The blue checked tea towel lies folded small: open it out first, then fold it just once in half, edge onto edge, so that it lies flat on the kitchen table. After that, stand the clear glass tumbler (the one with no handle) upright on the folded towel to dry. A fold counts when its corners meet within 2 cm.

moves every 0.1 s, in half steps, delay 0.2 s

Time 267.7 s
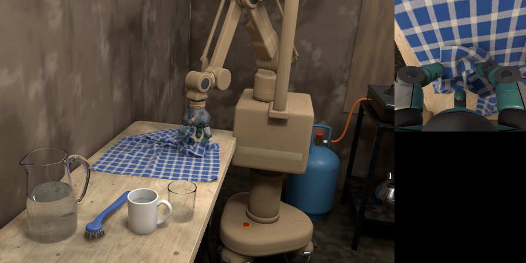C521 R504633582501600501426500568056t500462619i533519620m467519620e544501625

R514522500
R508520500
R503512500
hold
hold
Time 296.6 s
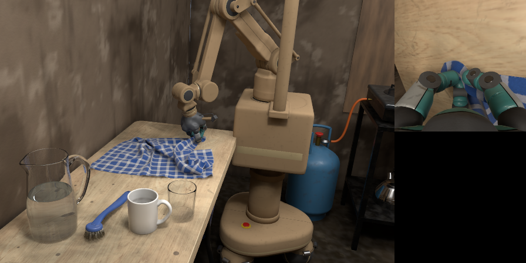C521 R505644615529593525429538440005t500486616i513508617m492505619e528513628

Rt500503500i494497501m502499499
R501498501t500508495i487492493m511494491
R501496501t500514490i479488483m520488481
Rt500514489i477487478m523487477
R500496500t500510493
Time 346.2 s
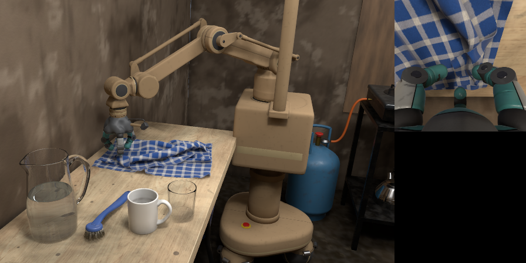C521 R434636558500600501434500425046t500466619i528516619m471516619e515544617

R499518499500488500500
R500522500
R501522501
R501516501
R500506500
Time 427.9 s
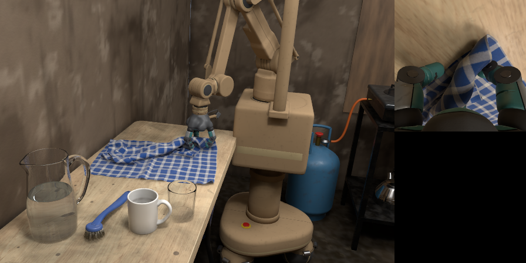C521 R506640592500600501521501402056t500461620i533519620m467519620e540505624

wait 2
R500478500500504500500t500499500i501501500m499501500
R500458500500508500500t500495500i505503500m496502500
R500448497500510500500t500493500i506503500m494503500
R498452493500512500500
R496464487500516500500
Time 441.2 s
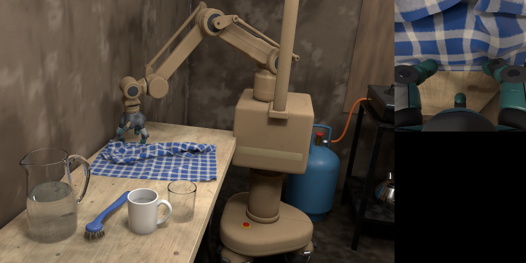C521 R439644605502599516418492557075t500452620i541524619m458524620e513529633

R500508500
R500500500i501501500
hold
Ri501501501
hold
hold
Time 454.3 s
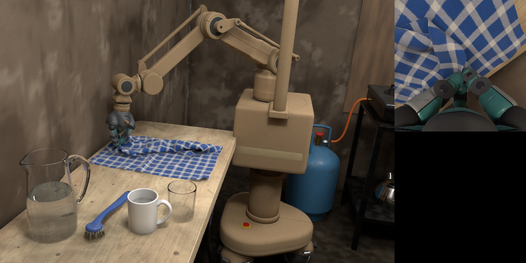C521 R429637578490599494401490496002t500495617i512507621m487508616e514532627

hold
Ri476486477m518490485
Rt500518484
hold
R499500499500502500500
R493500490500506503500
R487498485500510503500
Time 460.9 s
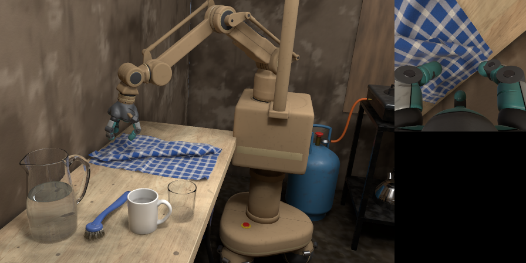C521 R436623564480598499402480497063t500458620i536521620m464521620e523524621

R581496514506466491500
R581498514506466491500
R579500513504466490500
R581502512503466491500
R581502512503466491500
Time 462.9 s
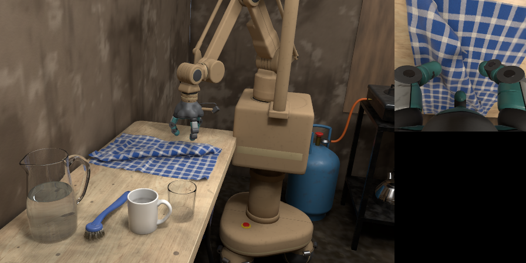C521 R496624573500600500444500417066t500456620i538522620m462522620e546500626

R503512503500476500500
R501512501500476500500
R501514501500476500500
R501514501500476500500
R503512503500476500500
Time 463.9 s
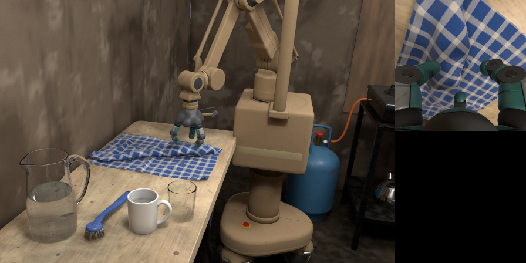C521 R497631574500600500482500402068t500456620i538522620m462522620e543504623

R501512501500478500500
R501514501500480500500
R501524501
R501534501501496501500
R501536501
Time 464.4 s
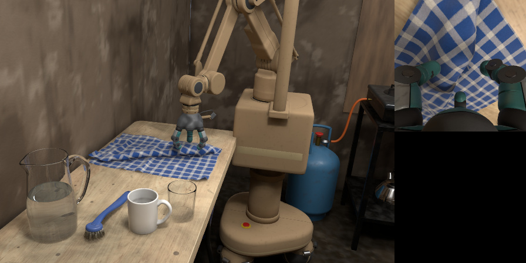C521 R497635574500600500502500400068t500456620i538522620m462522620e541506621

R501532501500500500500
R500520500
hold
hold
hold
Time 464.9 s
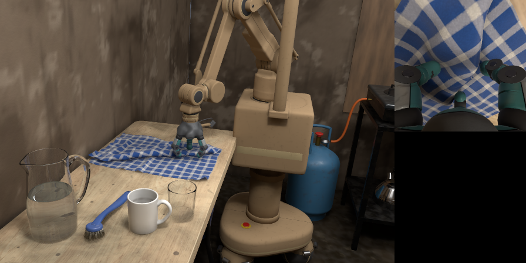C521 R497643575500600500502500400068t500456620i538522620m462522620e538512618

Rt500503500i497498500m503498500
Rt500507500i494497500m506497500
Rt500510500i491495500m509495500
Rt500511500i490494500m510494500
Rt500512500i489494500m511494500
Rt500512500i489493500m511493500
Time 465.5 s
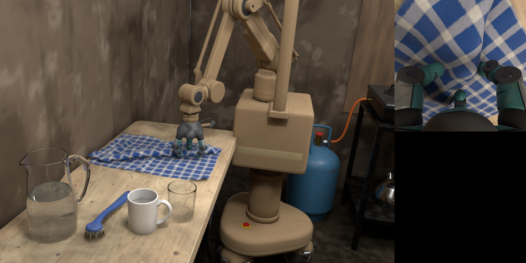C521 R497643575500600500502500400055t500463620i533519620m467519620e538512618

Rt500504499i495497498m505497498
Rt500511494i486492491m514492491
Rt500517490i479488484m521488484
Rt500518489i479488483m521488483
Rt500511493i486492489m514492489
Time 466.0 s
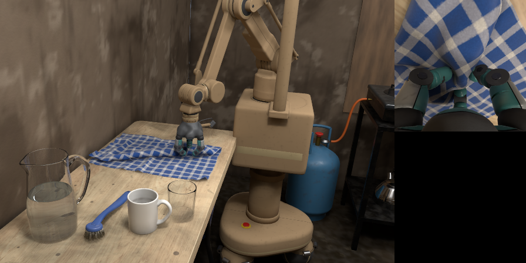C521 R497643575500600500502500400024t500477617i519511617m481511617e538512618

Rt500505497i493496495m507496495
Rt500504498
Rt500503499i494497496m506497496
Ri495497497m505497497
Rt500505496i492495493m508495493
R501496501t500507496i491495492m509495492
Rt500507495i490494491m510494491
R500496500
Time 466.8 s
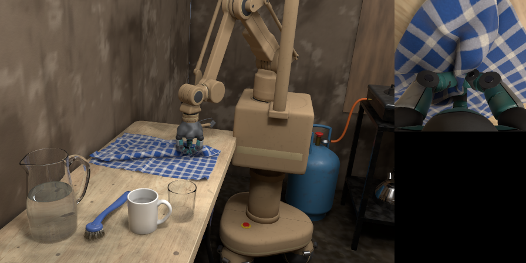C521 R497643575500600500502500400004t500486614i510506613m490506612e538512618

R500498500t500507495
R500498503i490494490
R502496507
R503494508m511494490
R503492511
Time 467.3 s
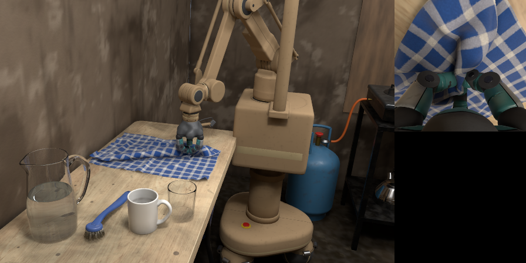C521 R497642575500600500502500400004t500487614i510506613m490506613e538511618

R502490513
R503490514
R504490513
R503492511
hold
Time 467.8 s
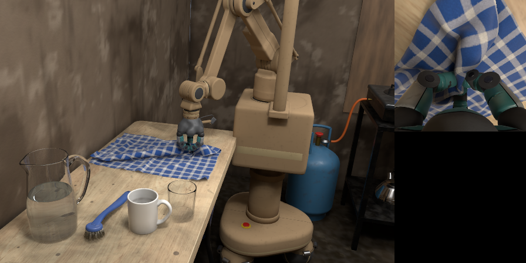C521 R498640578500600500502500400004t500486614i510506613m490506613e539508620

hold
hold
R502494516500498500500
R503490531500494500500
R506488540500492500500
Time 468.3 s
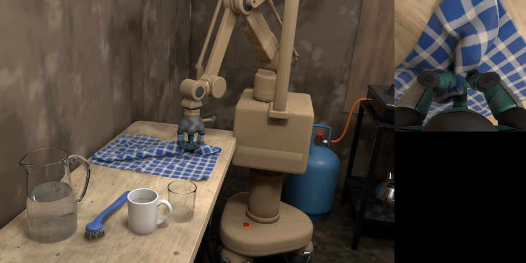C521 R498639580500600500503500400004t500487614i510506613m490506613e539507621

R506490540500494500500
R505494538500494500500
R503500537500494500500
R502504535501494499500
R502506535501496499500
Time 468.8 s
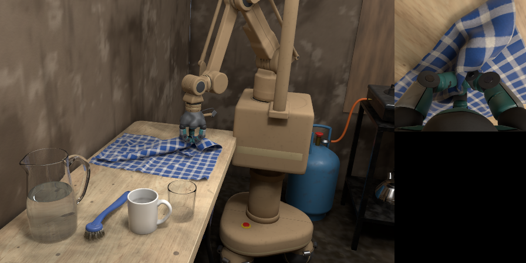C521 R499637589500600499508499400004t500487614i510506613m490506613e540504626

R502508533501496501500
R502506530501496501500
R502504518
hold
R500500500
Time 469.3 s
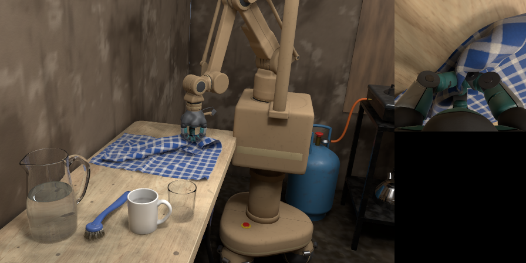C521 R500639597500600500512500401004t500487614i510506613m490506613e538504628

hold
hold
hold
R500480494500502500500
R498460487500506500500
R498450484500510500500
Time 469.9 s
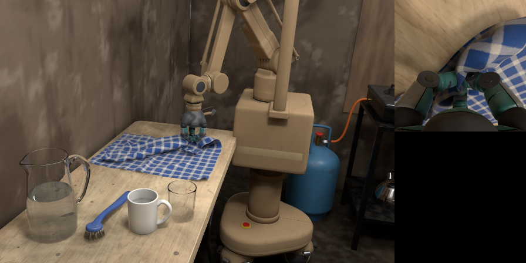C521 R500639597500600500512500401004t500487614i510506613m490506613e537504628

R498452484499510501500
R498454484499510501500
R498452484500510500500
R497452483499510499500
R498454484499510499500
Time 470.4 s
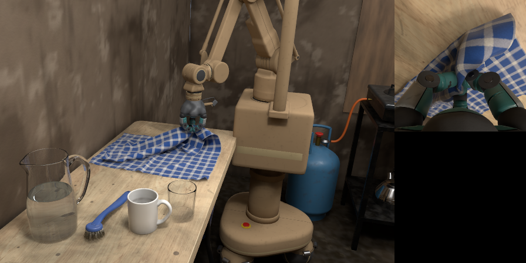C521 R499625593500600500503500400004t500487614i510506613m490506613e546496634

R498456487500510500500
R498462487500508500500
R498476493
R500492497499502501500
hold
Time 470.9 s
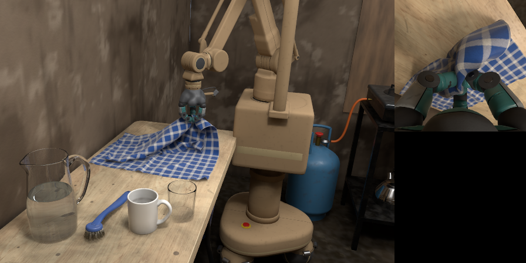C521 R498615589501600500496500400004t500487614i510506613m490506613e552491638

R500500500
hold
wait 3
R500508517500496500500
R501518534500494500500
R501524542500492500500
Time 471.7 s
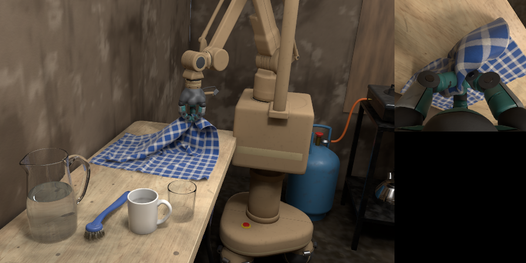C521 R498615590500600500495500400004t500487614i510506613m490506613e552491638

R501524540500492500500
R501526537500492500500
R501530534501492499500
R499532527
R499532521
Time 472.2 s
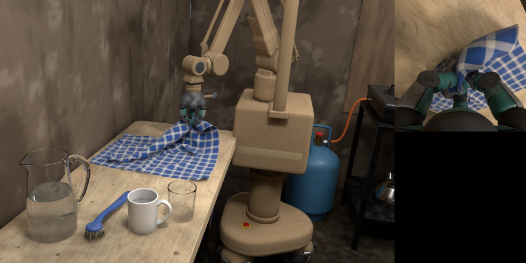C521 R499622600500600499503499400004t500487614i510506613m490506613e549492639

R499534516
R499536513
R499536510
R499536510
R499534510
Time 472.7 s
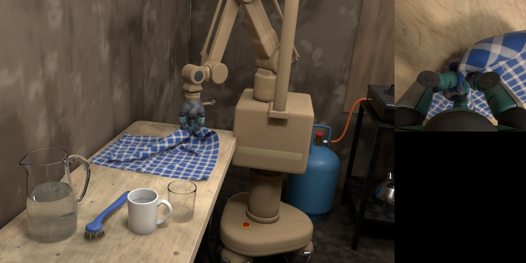C521 R498632605500600500504500400004t500487614i510506613m490506613e540498635

R499530507
R499518504
hold
R500500500
hold
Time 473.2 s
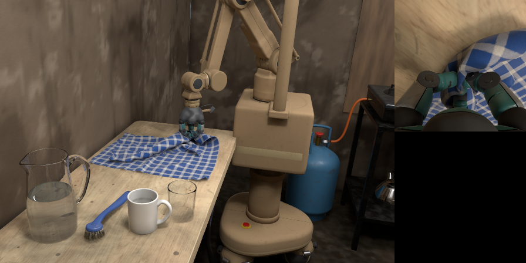C521 R498638606500600500504500400004t500487614i510506613m490506613e536503633

hold
R500502500t500501498i496498496m504498496
Rt500490503i509505503m492505503
R499504501t500482505i518510506m482510506
R499504504t500481506i520511507m480511507
R497502506t500487503i514508505m486508505
R497500506t500494501
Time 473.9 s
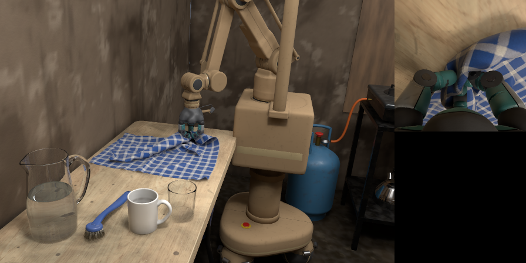C521 R498639606500600500504500400016t500479616i515509615m485509615e535503633

R497498506
R497496506
R496492504
R497488503
hold
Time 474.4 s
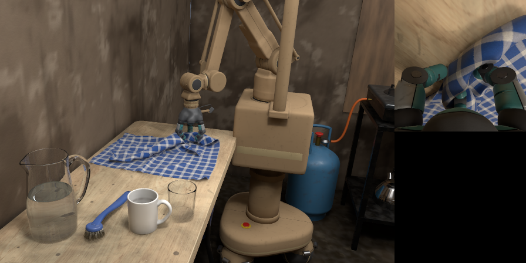C521 R497639608501600500504500400045t500466619i529517619m472516619e535503633

hold
hold
R500478500499506501500t500498500i502501500m498501500
R500456500499514501500t500495500i505503500m495503500
R503448497500516500500t500494500i506503500m494504500
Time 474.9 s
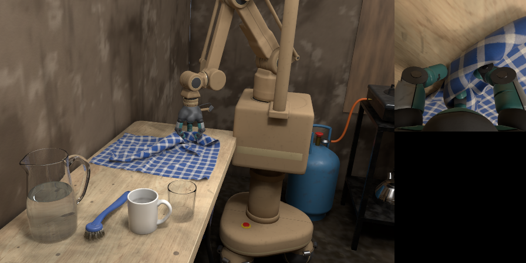C521 R496637608500600500504500400046t500466619i529517620m471516620e535502634

R503454491500518500500t500495500
R501470487500520500500
R501484487500522500500
R503492486500522500500
R504494484500524500500
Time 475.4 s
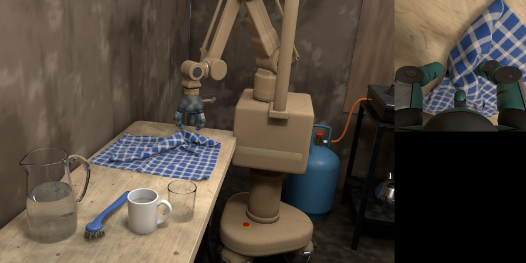C521 R497627606500600500487500401059t500460619i534520620m466520620e543495639

R503496483500524500500
R503498480500524500500
R503500480500524500500
R503500480500524500500
R503500480500522500500
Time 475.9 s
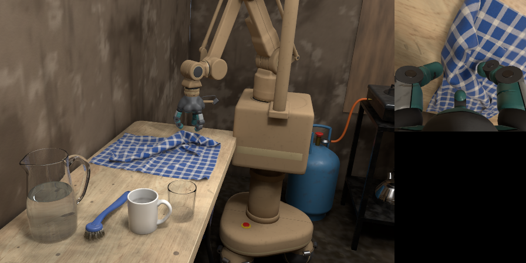C521 R497626601500600500466500406060t500460619i535520620m465520620e545495637

R502500477500522500500
R504500479499524501500
R503500480499524501500
R503500480500524500500
R502500477500524500500
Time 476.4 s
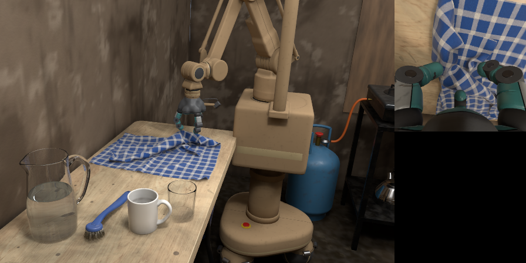C521 R498626595499600500445500416060t500460619i535520620m465520620e545496634

R504500479500524500500
R503500480499524499500
R503500480499522499500
R504500479500522500500
R504500479500524500500
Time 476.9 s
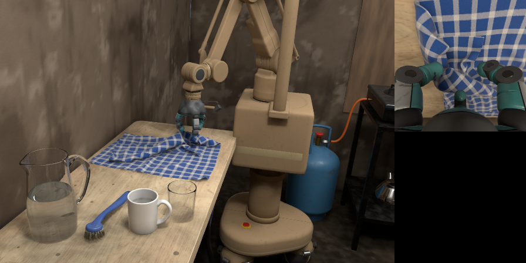C521 R499626590500600500428500430060t500460619i535520620m465520620e545497632

R503500480500524500500
R501500479500524500500
R504500479500524500500
R504500482499520501500
R503500486499516501500
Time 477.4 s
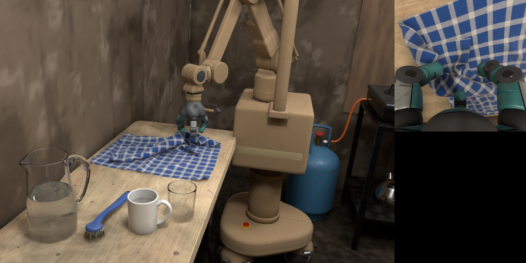C521 R499626584500600501415500448060t500460619i535520620m465520620e546498629

hold
hold
R500498500
hold
R500504500500502500500t500501500i498499500m502499500
R503522500501508499500t500505500i496497500m504497500
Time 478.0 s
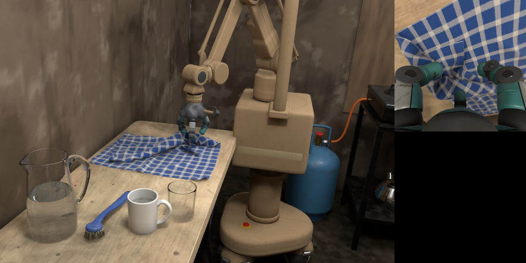C521 R500626582500600500411500454060t500460619i535520620m465520620e546498629

R504542499504514499500
R506550497504516499500t500505500i496497500m504497500
R504550499503516500500t500502499i497498499m503498499
R504542501t500507497i490494495m510494495
R503536503t500501500i499500500m501500500
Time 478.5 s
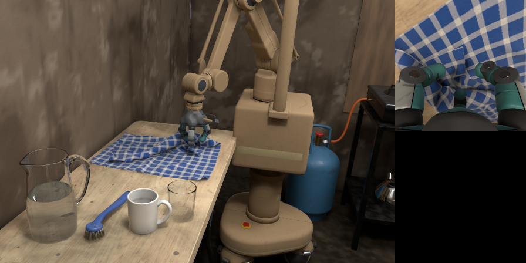C521 R501636582500600502407501464049t500465619i530517620m470518620e541505623

R501530504t500504499i494497498m506497498
R500526503t500497502i503502502m497502502
R499516501t500501500i499499500m501499500
R501506501t500498501i503502502m497502502
R501500501
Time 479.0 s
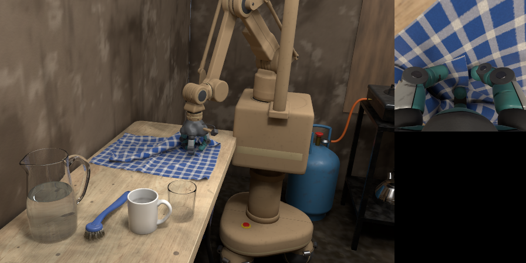C521 R501644582500600502406501465042t500467619i527515618m473515618e538510619

hold
Rt500500501i499500500m500500501
Rt500504500i496498500m504498500
Rt500508500
Rt500509500i496498500m505497500
Rt500505500i495497500m504497500
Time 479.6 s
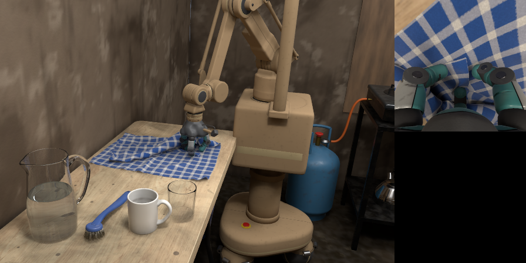C521 R501644582500600502406501465041t500468620i527515620m473515620e538511619

Rt500505500m504497500
Ri495497500m504498500
Rt500505498i495497497m506497497
Rt500501500i499499500m501499500
Ri499499500m501499500
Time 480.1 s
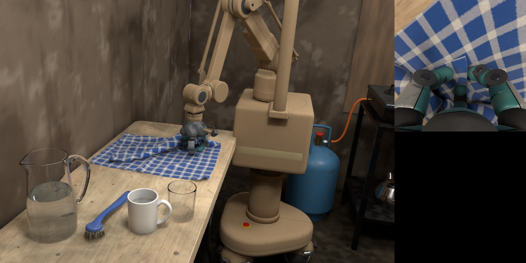C521 R501644582500600502406501465027t500477620i521512620m479512620e538511619

Ri500500501
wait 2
Rt500503500i497498502m503498502
R500500500t500505500i495497503m505497503
Rt500505500i494496502m506496502
Rt500506500i493496499m505497500
Rt500506500m504498499
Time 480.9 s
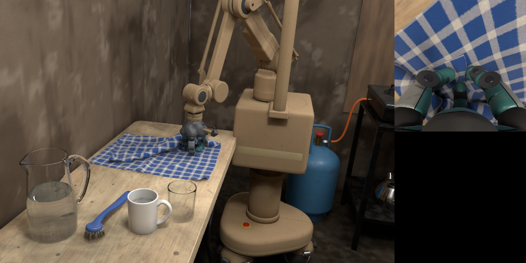C521 R501644582500600503406501465017t500481620i518510624m484509623e538510619

Rt500506500
Rt500506499i497498499m502499499
Rt500506498
hold
Rt500505497
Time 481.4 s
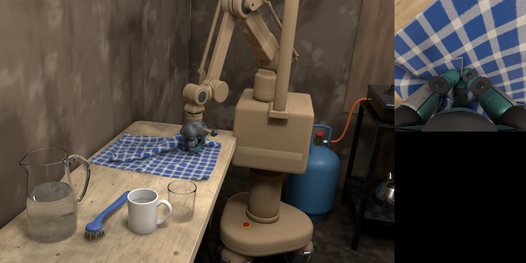C521 R501644582500600503406501465006t500489620i513507622m488507621e538510619

Rt500504498i502501501
Rt500499500i501501501m498501501
Rt500506496i491495494m507496495
Rt500513491i481489485m517490487
Rt500518486i475486477m523487479
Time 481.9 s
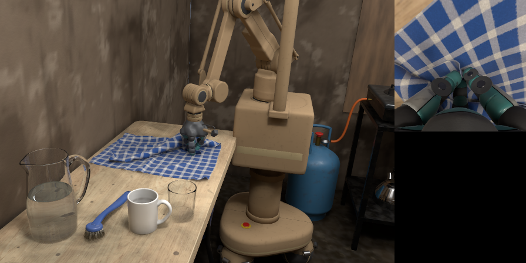C521 R501644582500600503406501465004t500491619i513508622m489507621e538511619

hold
Rt500519484i475486476m522487478
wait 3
R501496499
R500494497
R500488494
